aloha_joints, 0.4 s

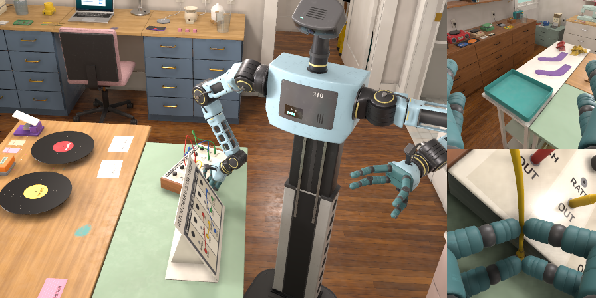R joints -30 58 -62 99 164 79 39, 27 -443 46, 4 -67 -74, -69 -56 47, 0, tips 19 -8 110, 19 9 110, -19 7 109, -19 -7 109. L joints 74 99 -67 119 -60 15 -114, 544 329 631, 88 -45 -15, -45 -89 0, 112, tips 19 66 131, 19 -66 131, -19 -66 131, -19 66 131. Torso joints 933. Base. Camera 1577 447 1374, -75 -39 -54, -47 88 2
[1.289, 1.728, -1.174, 2.084, -1.056, 0.256, -1.990, 1.00, 0.019, 0.066, 0.131, 0.019, -0.066, 0.131, -0.019, -0.066, 0.131, -0.019, 0.066, 0.131, -0.518, 1.007, -1.076, 1.724, 2.858, 1.371, 0.683, 0.00, 0.019, -0.008, 0.110, 0.019, 0.009, 0.110, -0.019, 0.007, 0.109, -0.019, -0.007, 0.109, 0.933, 0.000, 0.000, 0.000]

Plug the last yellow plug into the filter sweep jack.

[1.289, 1.728, -1.174, 2.084, -1.056, 0.256, -1.989, 1.00, 0.019, 0.066, 0.131, 0.019, -0.066, 0.131, -0.019, -0.066, 0.131, -0.019, 0.066, 0.131, -0.518, 1.007, -1.076, 1.723, 2.858, 1.371, 0.683, 0.00, 0.019, -0.006, 0.109, 0.019, 0.006, 0.108, -0.019, 0.002, 0.108, -0.019, -0.002, 0.108, 0.933, 0.000, 0.000, 0.000]
